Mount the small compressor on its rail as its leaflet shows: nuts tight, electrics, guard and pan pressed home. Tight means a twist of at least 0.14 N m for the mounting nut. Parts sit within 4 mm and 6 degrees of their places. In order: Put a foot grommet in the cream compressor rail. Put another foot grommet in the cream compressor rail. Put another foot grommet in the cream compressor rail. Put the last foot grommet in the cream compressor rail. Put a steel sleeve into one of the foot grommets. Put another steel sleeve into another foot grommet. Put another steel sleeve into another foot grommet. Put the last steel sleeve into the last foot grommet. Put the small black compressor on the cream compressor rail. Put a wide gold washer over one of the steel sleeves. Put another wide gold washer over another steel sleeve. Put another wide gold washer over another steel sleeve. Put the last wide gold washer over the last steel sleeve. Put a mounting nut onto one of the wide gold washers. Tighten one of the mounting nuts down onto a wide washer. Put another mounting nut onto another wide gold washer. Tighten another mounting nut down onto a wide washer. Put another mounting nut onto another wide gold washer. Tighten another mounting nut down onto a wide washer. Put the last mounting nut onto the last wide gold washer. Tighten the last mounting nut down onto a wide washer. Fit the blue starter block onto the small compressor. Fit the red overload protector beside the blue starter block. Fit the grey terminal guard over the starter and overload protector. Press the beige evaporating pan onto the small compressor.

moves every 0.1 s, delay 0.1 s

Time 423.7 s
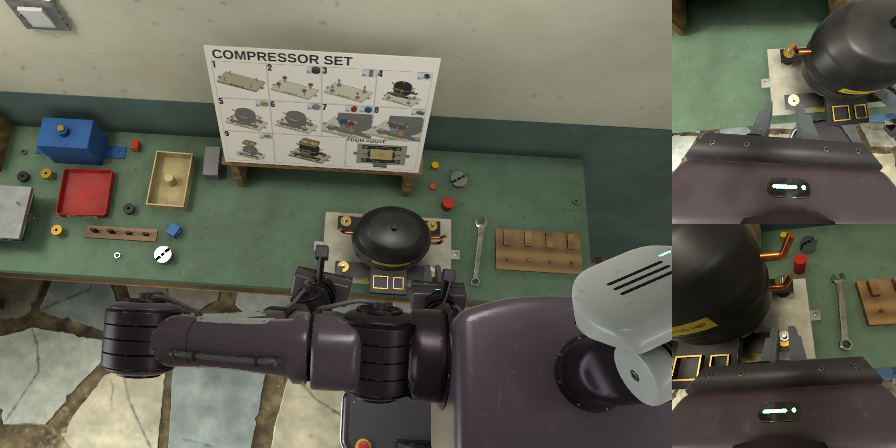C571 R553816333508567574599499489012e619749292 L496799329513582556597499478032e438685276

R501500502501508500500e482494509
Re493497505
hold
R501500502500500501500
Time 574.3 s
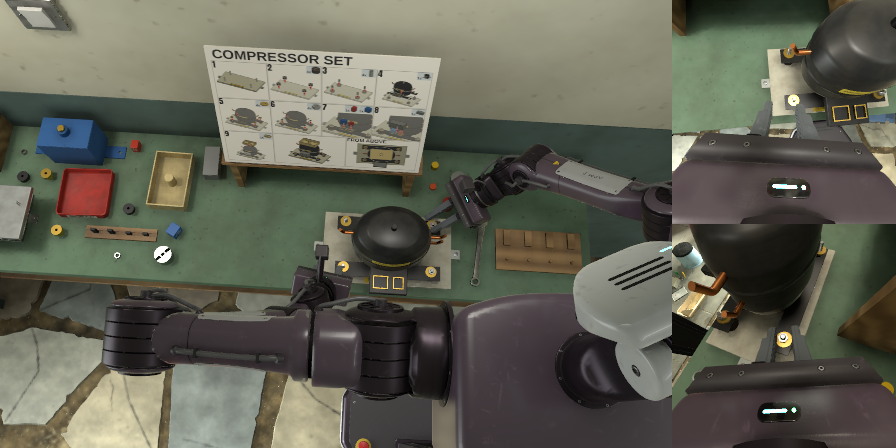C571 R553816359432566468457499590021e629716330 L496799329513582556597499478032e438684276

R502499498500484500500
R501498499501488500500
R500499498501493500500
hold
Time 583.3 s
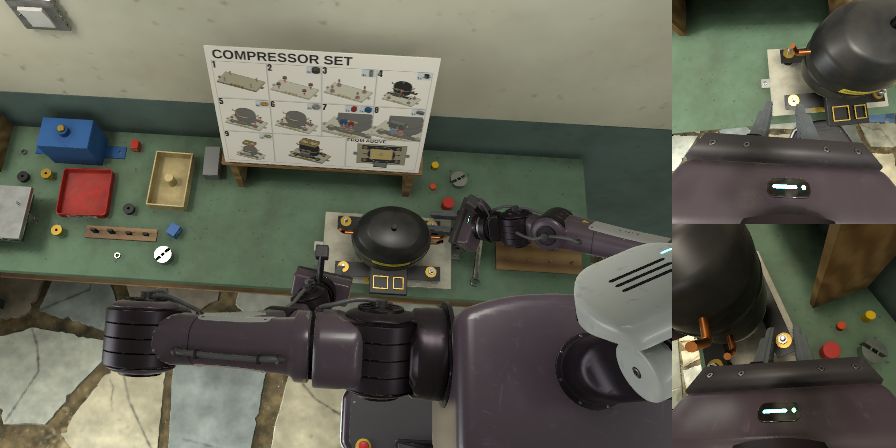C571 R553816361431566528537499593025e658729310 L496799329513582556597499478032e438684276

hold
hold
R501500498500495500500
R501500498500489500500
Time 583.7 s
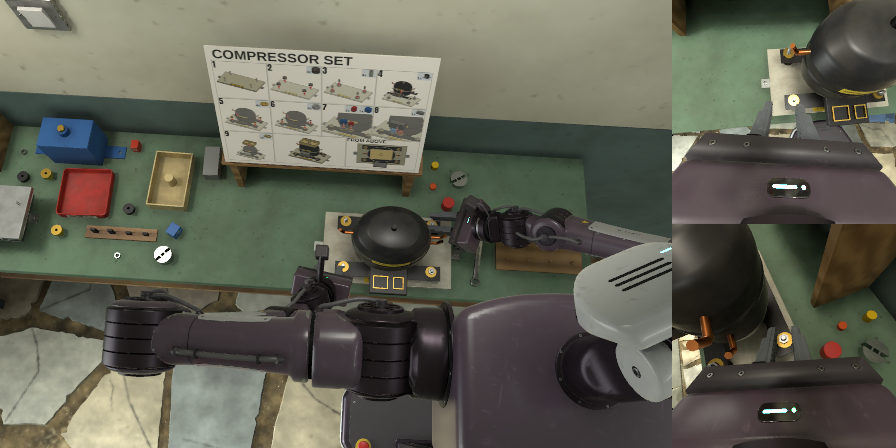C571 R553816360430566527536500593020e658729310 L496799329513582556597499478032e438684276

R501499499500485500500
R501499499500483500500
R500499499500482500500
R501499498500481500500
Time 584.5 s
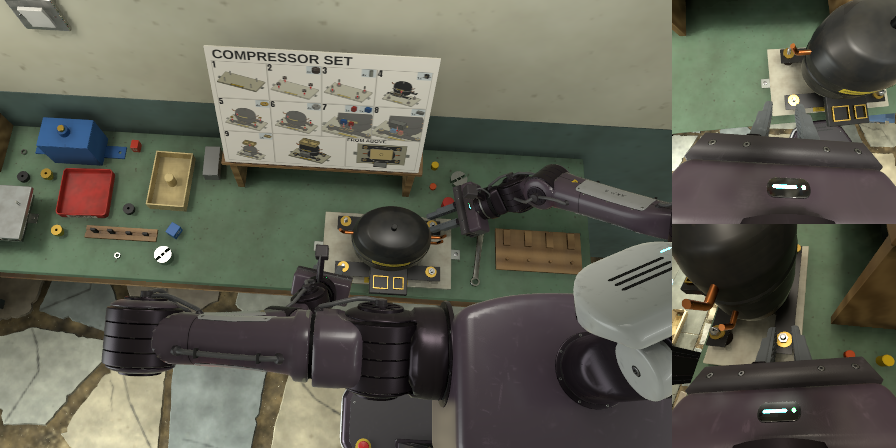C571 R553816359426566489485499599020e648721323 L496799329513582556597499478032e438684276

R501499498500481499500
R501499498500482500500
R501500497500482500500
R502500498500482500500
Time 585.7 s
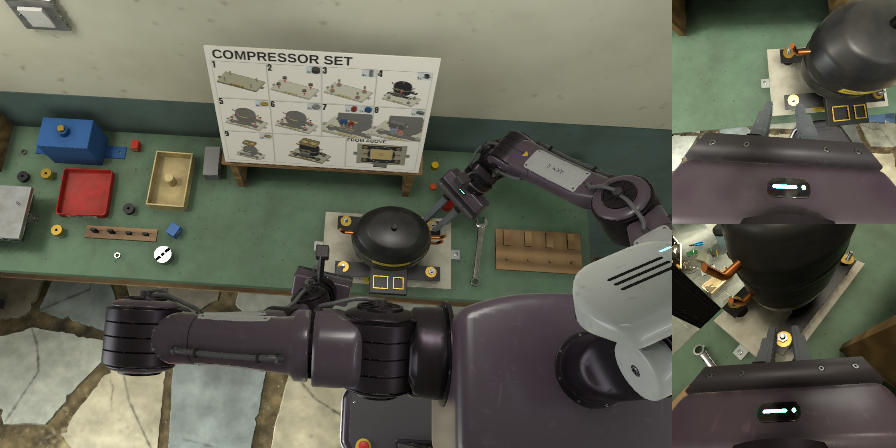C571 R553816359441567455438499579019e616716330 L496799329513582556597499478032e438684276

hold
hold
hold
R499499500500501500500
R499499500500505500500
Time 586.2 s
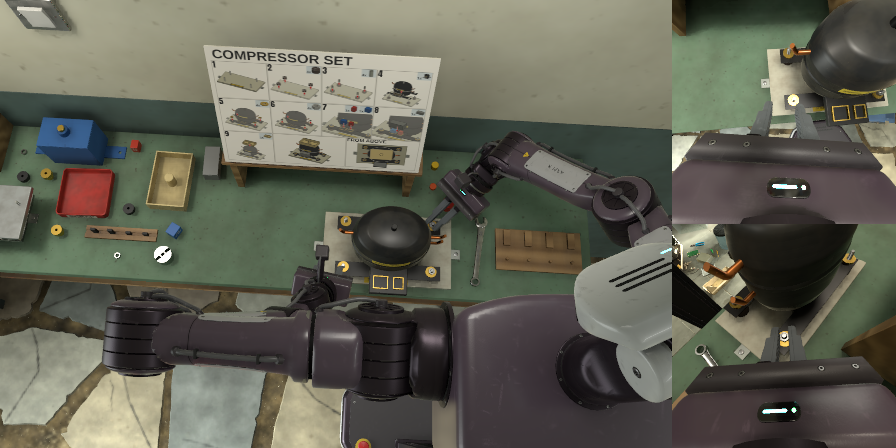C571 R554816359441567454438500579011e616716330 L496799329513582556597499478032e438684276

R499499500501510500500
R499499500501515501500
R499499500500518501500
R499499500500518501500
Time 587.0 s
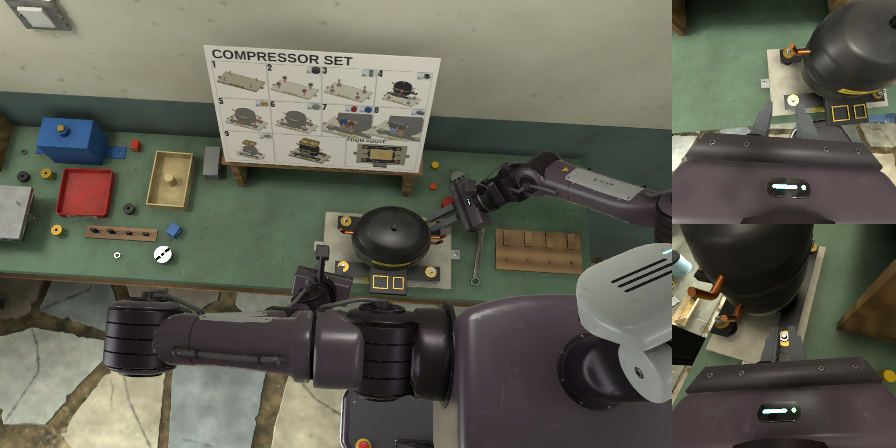C571 R553816359427567485480500598011e646721324 L496799329513582556597499478032e438684276

R499499501500518501500
R499498501500518501500
R499498501501518501500
R499498501501518501500
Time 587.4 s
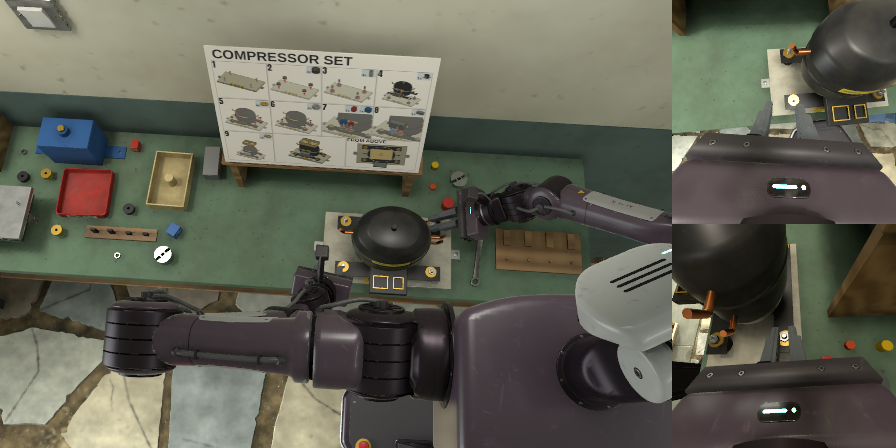C571 R553816359426567507509500600011e655726316 L496799329513582556597499478032e438684276

R499498501500518501500
R499498501500516501500
R500498501500512501500
R500498501500506501500
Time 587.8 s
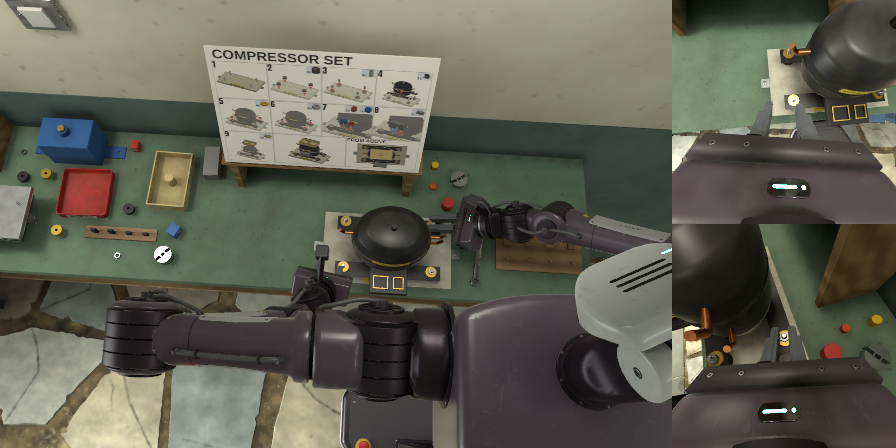C571 R554816360430567526534500594011e658730310 L496799329513582556597499478032e438684276

hold
R499498501501500501500
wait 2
R500498501501500501515
R500498501501500501509
hold
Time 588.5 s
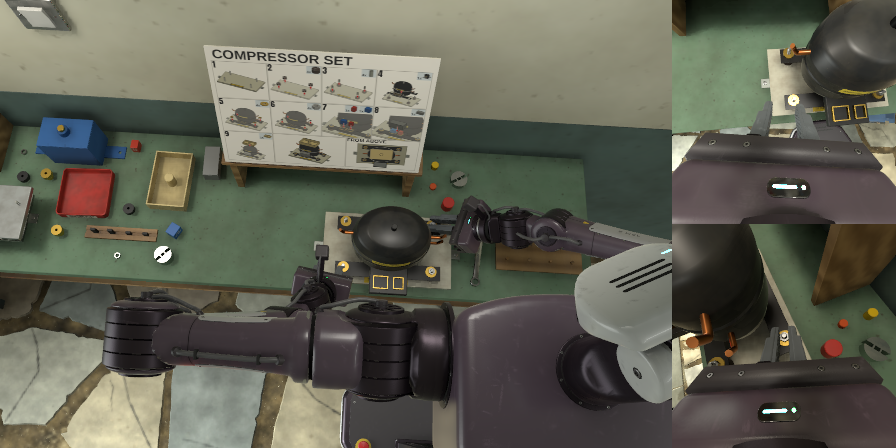C571 R554816360431567528538500593011e658730310 L496799329513582556597499478032e438684276

hold
hold
hold
R500500497500499500500
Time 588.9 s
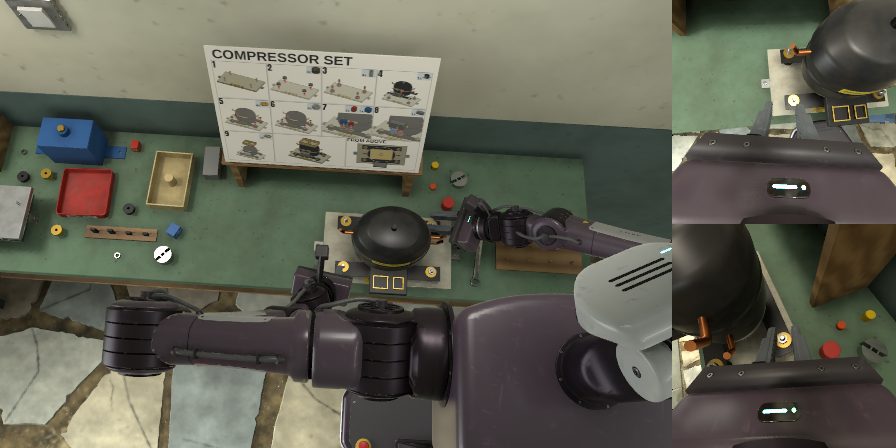C571 R553816361431566528538500593020e658730310 L496799329513582556597499478032e438684276

R500500497500494500500
R501499498500489500500
R501499499500486500500
R501500498500483500500
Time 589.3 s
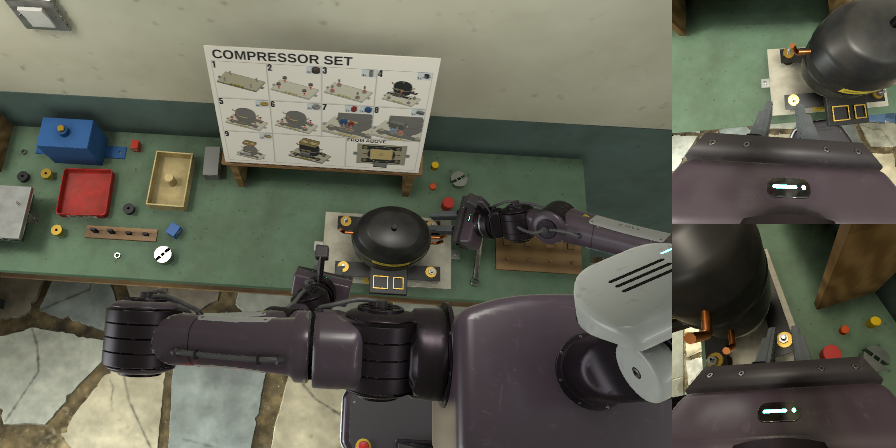C571 R553816360427566518524500597020e657728313 L496799329513582556597499478032e438684276

R501500498500481500500
R501499498500481500500
R500499497500482500500
R500499497500482500500
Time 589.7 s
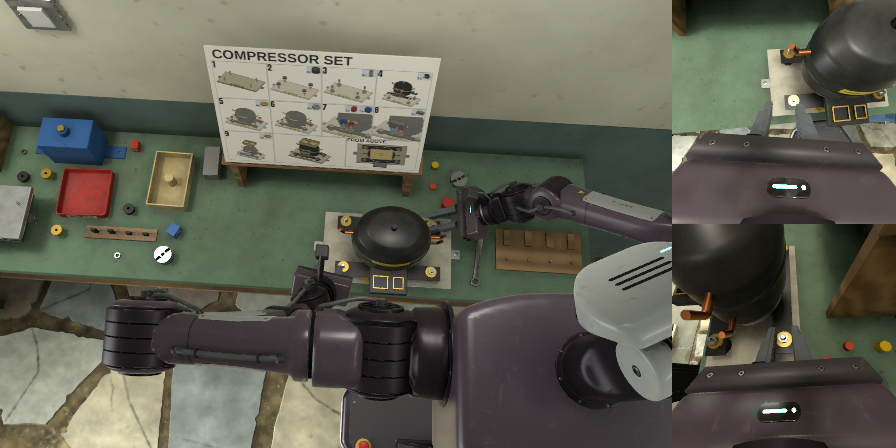C571 R553816360425566497495499600020e650723321 L496799329513582556597499478032e438684276

R501499498500481500500
R501499499500481500500
R501499498500482499500
R501499497500482499500
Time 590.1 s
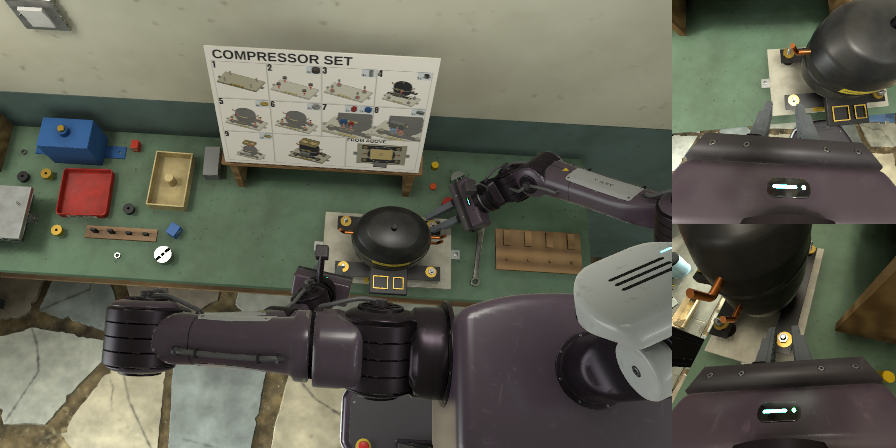C571 R553816359429567476467500594020e638718328 L496799329513582556597499478032e438684276

R501499498500482500500
R501499498500482500500
R501499498501484500500e461496502
R501499499501488500500
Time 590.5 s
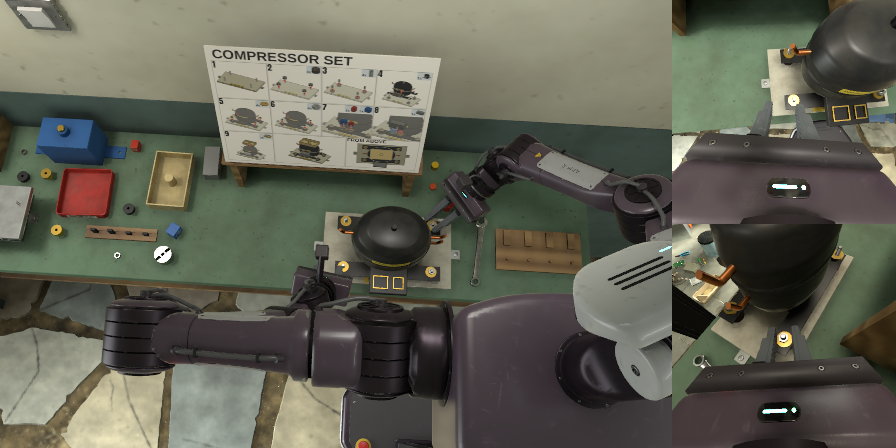C571 R553816359437566459445499584020e624716331 L496799329513582556597499478032e438684276

R502499498500493500500
hold
hold
R502499498500500500479
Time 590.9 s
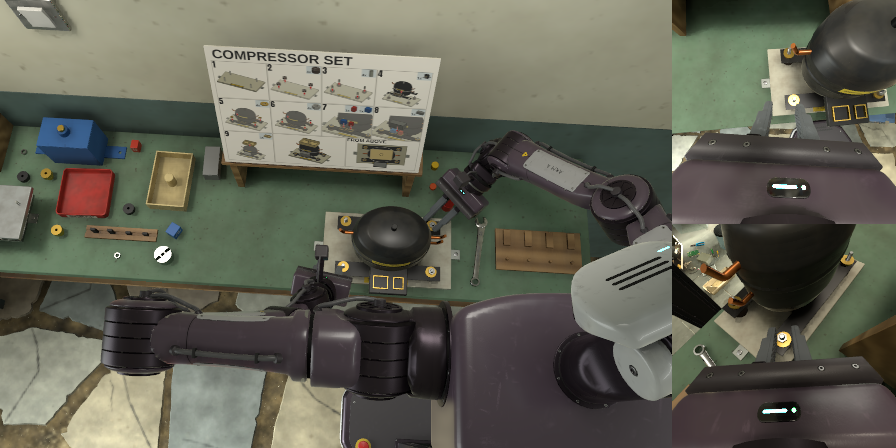C571 R553816359441567454438499578020e616716330 L496799329513582556597499478032e438684276

hold
hold
hold
hold
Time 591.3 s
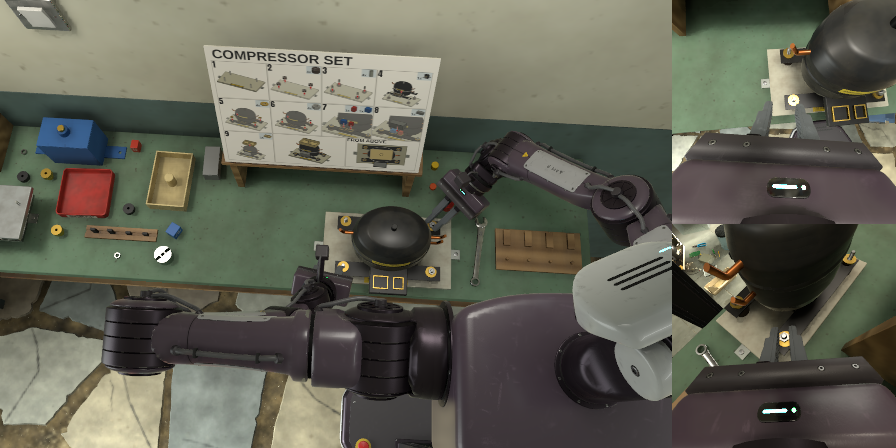C571 R554816358441566454438500578012e616716330 L496799329513582556597499478032e438684276

hold
R499499500501502500500
R499499500501506500500
R499499501501510501500
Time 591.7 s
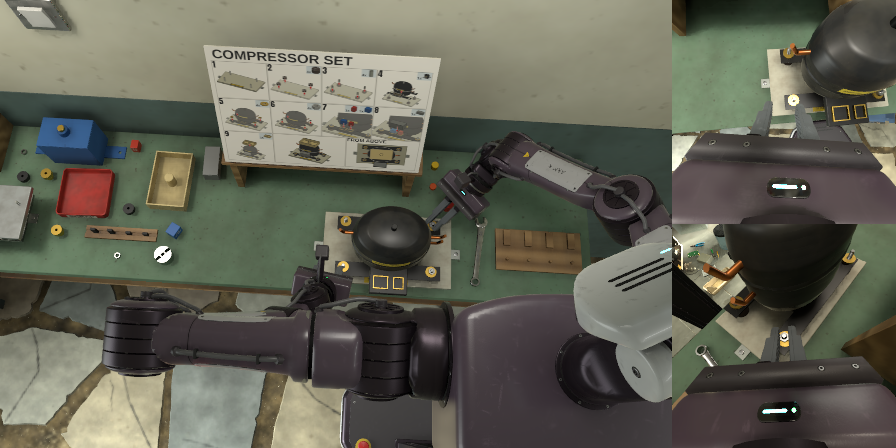C571 R554816359441567455439500580011e617716331 L496799329513582556597499478032e438684276

R499499501500515501500
R499499501500518501500
R499499501501518501500
R499499501501518500500
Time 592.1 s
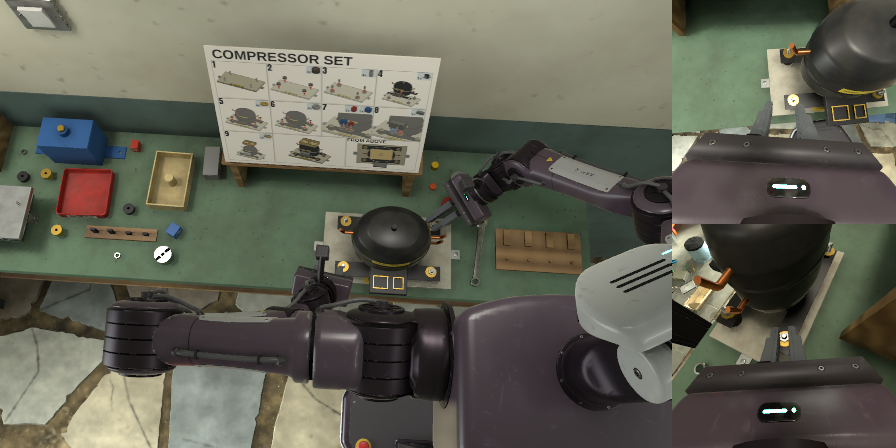C571 R553816359431567472463500593011e635717329 L496799329513582556597499478032e438684276

R499499501500519500500
R499499501500519501500
R499499502500518501500
R499499502500518501500
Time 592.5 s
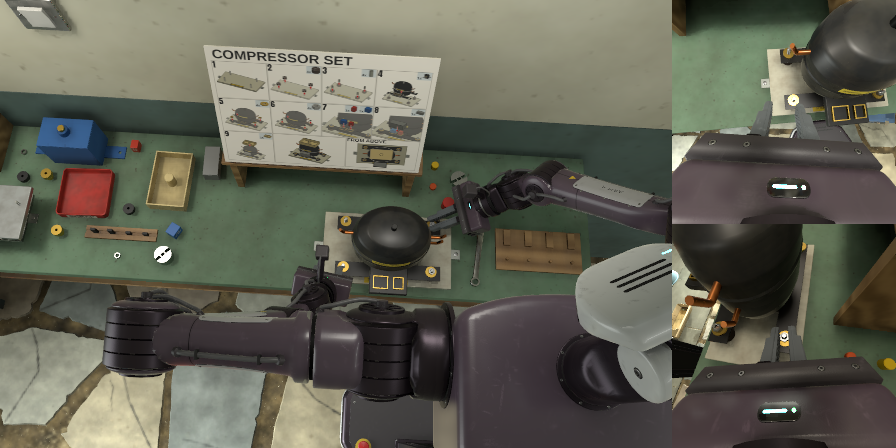C571 R553816359426567493490500600011e648721323 L496799329513582556597499478032e438684276

R499499502501519501500
R499498502501519501500
R499498502500518501500
R499498502500518501500
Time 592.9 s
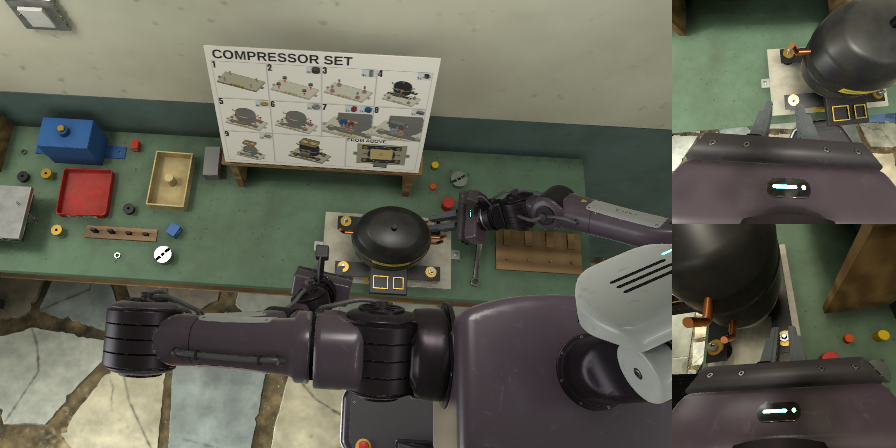C571 R553816360427567514519500598011e656726315 L496799329513582556597499478032e438684276

R499498502501516501500
R500498501501512501500
R500498501501507501500
hold
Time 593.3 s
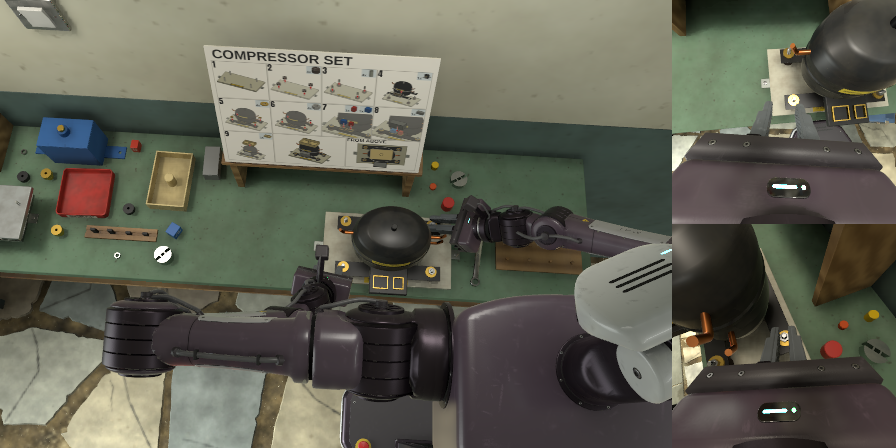C571 R553816360431567528537500593011e658729311 L496799329513582556597499478032e438684276

hold
R499498501501499501514
R499498501500499501509
hold
R500498501501500501500
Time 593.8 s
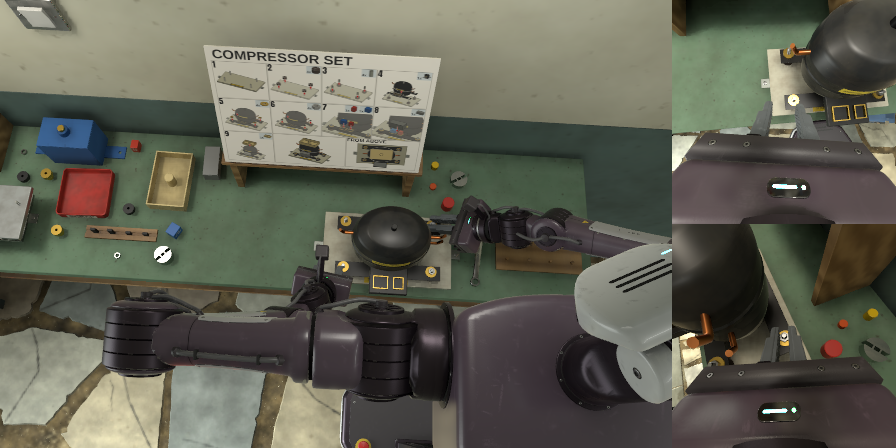C571 R553816360431567528537500593011e658729311 L496799329513582556597499478032e438684276

hold
hold
R501500497500499500500
R501500497500495500500
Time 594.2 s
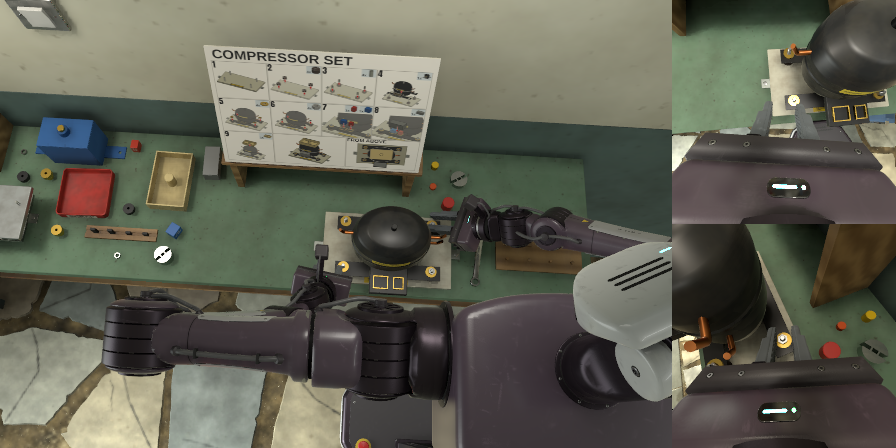C571 R553816361431566528537500593020e658729311 L496799329513582556597499478032e438684276

R500499498500490500500
R500499499500485500500
R500499499500482500500
R501499499500482500500
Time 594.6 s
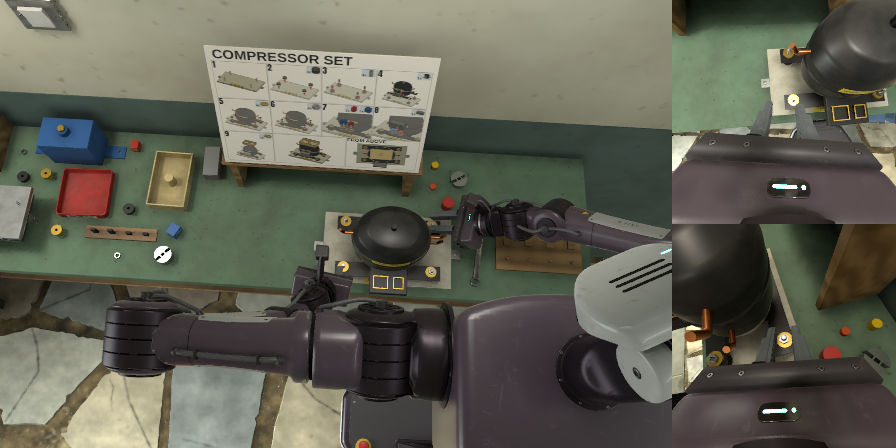C571 R553816360427566515520499598020e655726316 L496799329513582556597499478032e438684276

R501499498500482500500
R501499497500481500500
R501499497500481500500
R501499498500482500500
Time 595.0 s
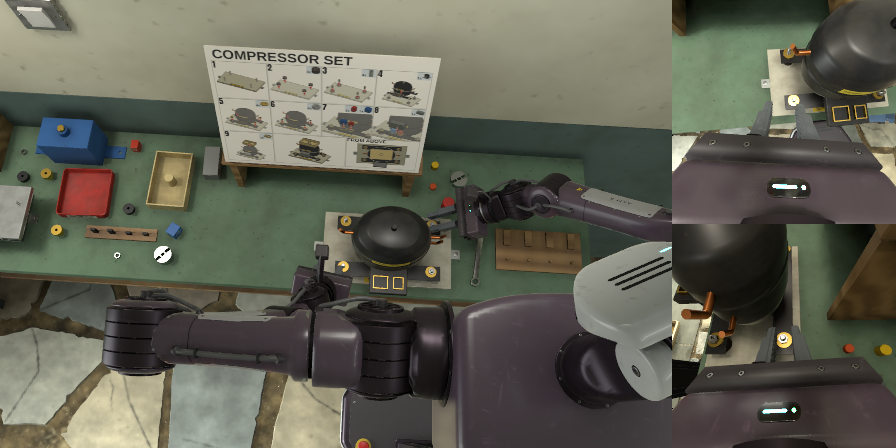C571 R553816360425566494491499600020e648721323 L496799329513582556597499478032e438684276

R500499498500482500500
R501499498500481500500
R501500498500481499500
R501500498500482499500
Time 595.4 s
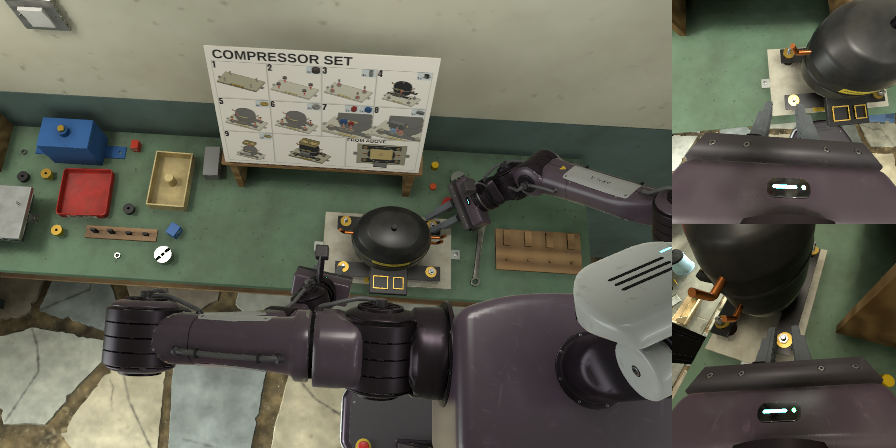C571 R553816359430566473463499593020e634717330 L496799329513582556597499478032e438684276

R501499498501483500500
R502499498501485500500
R502499498500487500500
R501498498500493500500
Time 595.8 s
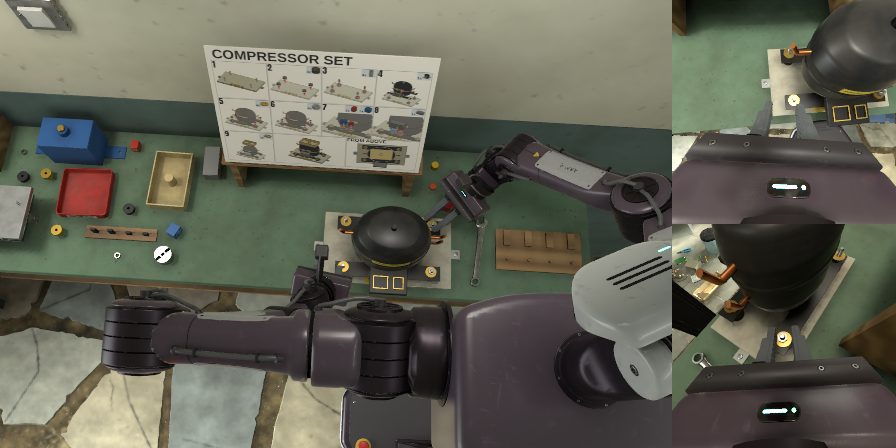C571 R553816359438567458443499582020e622715331 L496799329513582556597499478032e438684276

hold
hold
R502500498500500500479
hold
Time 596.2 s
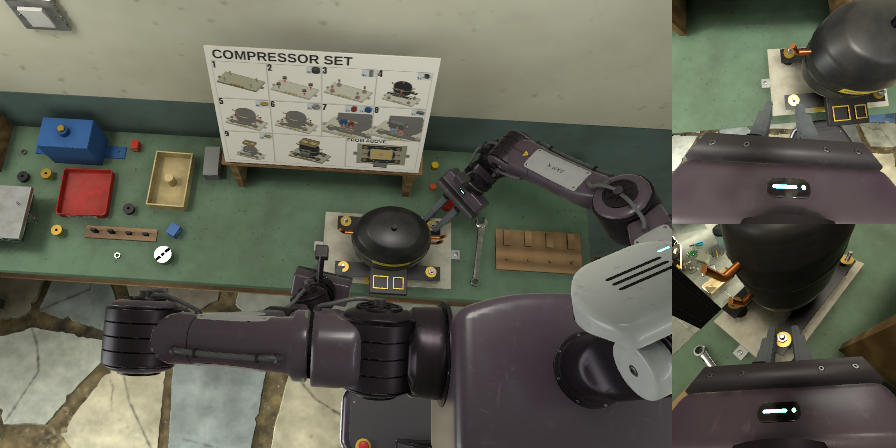C571 R553816359441567455438499579020e617716330 L496799329513582556597499478032e438684276

hold
hold
hold
hold
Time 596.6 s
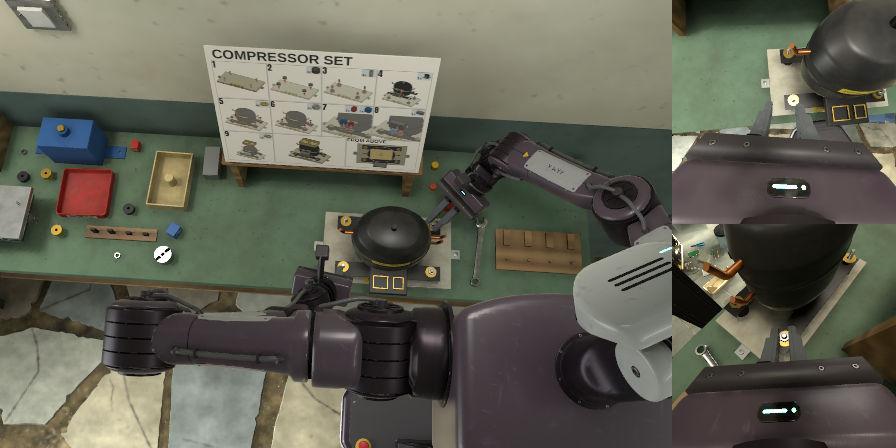C571 R554816359441567454438500579011e616716330 L496799329513582556597499478032e438684276

hold
R499498500501505500500
R499499500501511500500
R499499500500515501500
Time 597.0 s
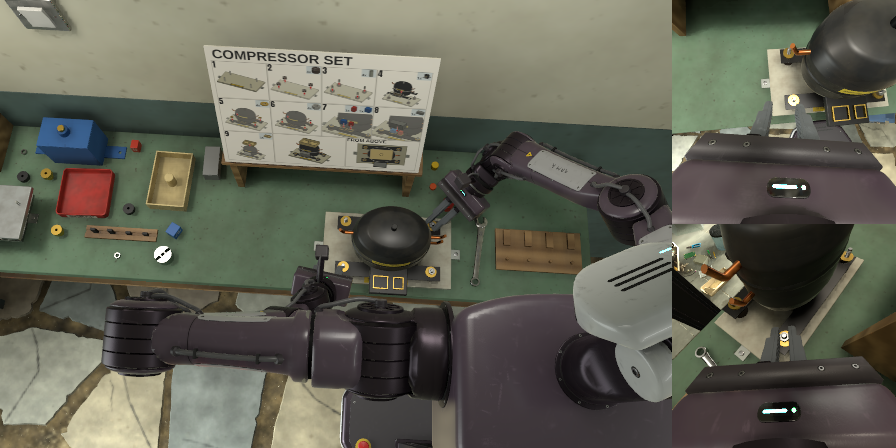C571 R554816359438567459445500583011e622715331 L496799329513582556597499478032e438684276

R499499501500517501500
R499498501500518501500
R499498501501519501500
R498498501501519501500
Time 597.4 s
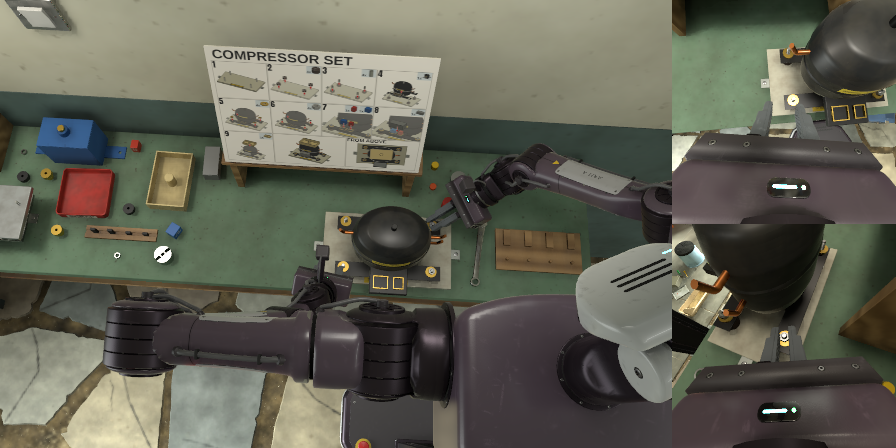C571 R553816359429567478470500595011e640718328 L496799329513582556597499478032e438684276

R499498501500518501500
R499498502500518501500
R499498502500519501500
R499498502500519501500
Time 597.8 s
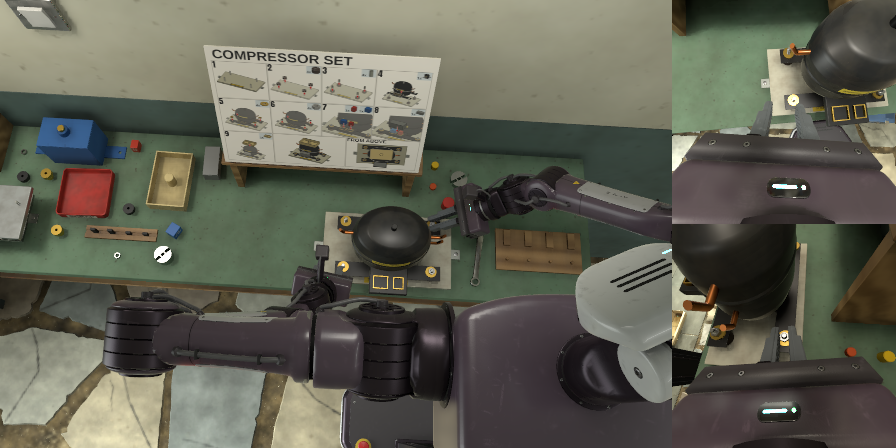C571 R553816359426567499498500600011e651723321 L496799329513582556597499478032e438684276

R499498502500518501500
R499498502501518502500
R499498502501518502500
R499498502501515501500
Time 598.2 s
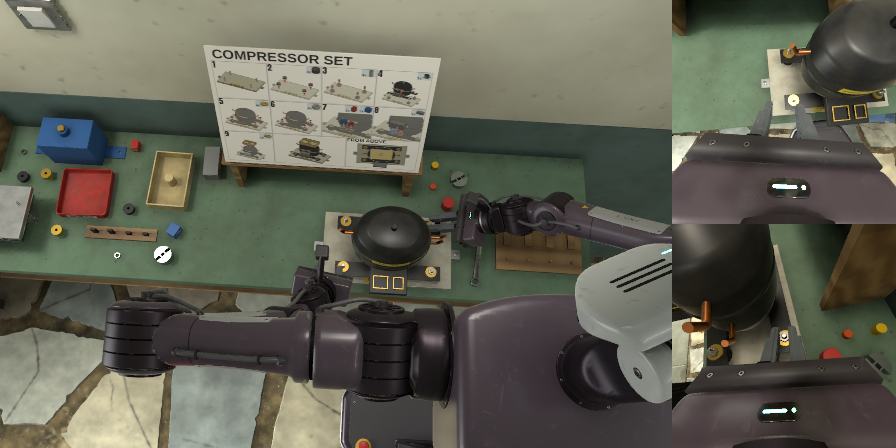C571 R553816360428567520526500596011e657728313 L496799329513582556597499478032e438684276

R499498501500512501500
R499498501500507501500
hold
hold
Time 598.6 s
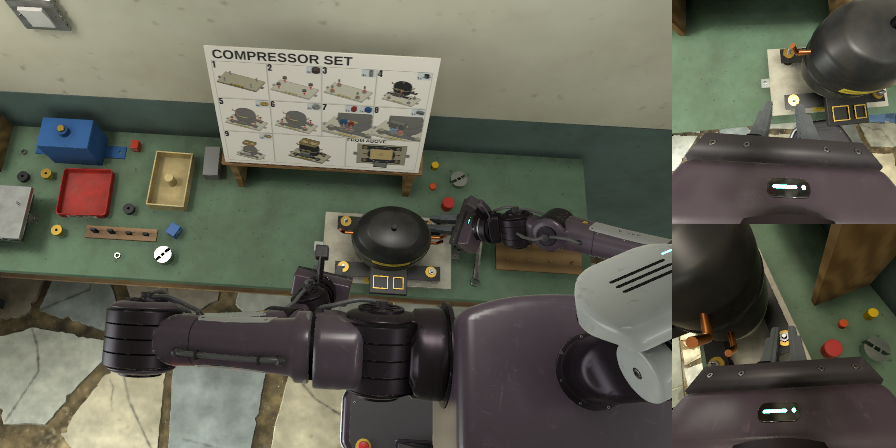C571 R554816360431567528537500593011e658730310 L496799329513582556597499478032e438684276

R499498501501500501515
R499498501501500501509
hold
hold
hold
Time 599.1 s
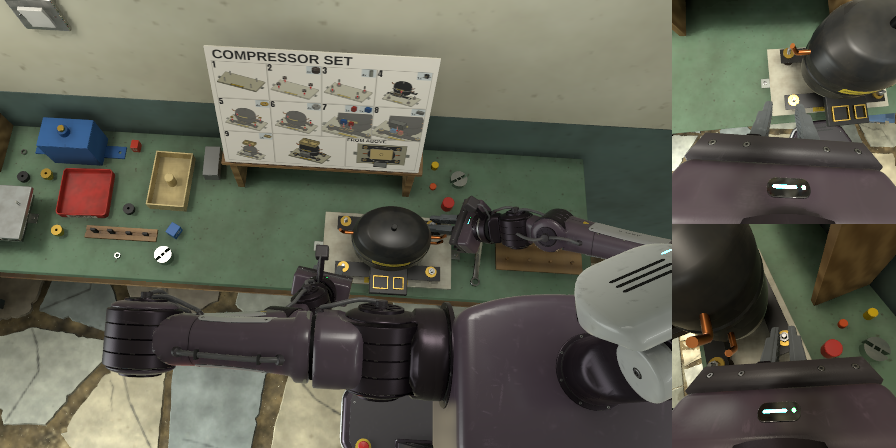C571 R553816360431566528538500593020e658730310 L496799329513582556597499478032e438684276

hold
R501500498500499500500
R501499497500494500500
R501499497500489500500
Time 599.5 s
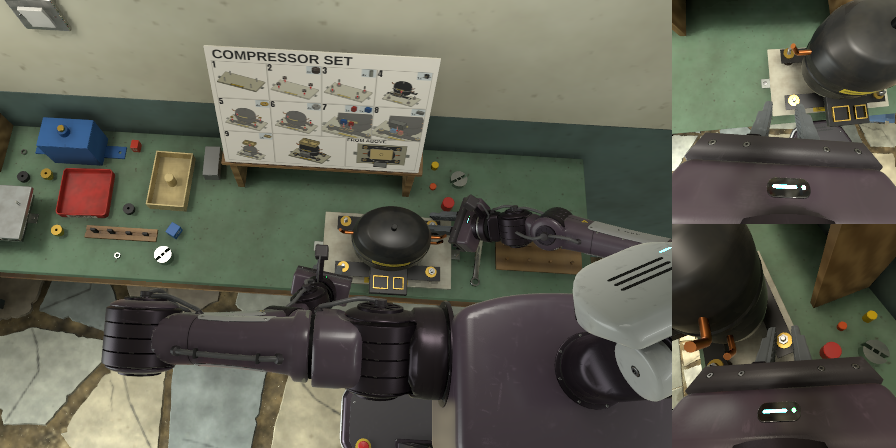C571 R553816360430566526534500594020e658729311 L496799329513582556597499478032e438684276

R501500498500485500500
R501500499500483500500
R500499499500482500500
R501499497500481500500
